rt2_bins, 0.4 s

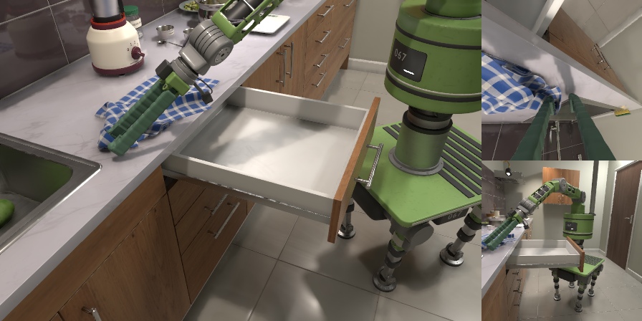R 1077 70 934, 79 0 -62, 0 100 0, 40. Camera 1032 887 1440, -24 -75 -61, -94 33 -4

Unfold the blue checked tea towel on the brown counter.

0 112 127 152 129 129 127 182
